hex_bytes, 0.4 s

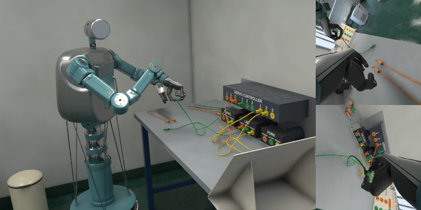R 79 449 1675, 10 87 -47, 98 -1 20, 3, tips 18 33 106, 18 58 108, 6 45 63. L 9 541 2005, 25 97 3, -12 0 99, 13, tips 18 -27 107, 17 -66 108, 7 -44 74. Base. Camera 653, -2 26 96, 100 7 0

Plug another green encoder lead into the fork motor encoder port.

8008434B16AD81058CFFF8017E08137FE8218138008007F4800800800800800800DFC800800800800800800800800800800800800
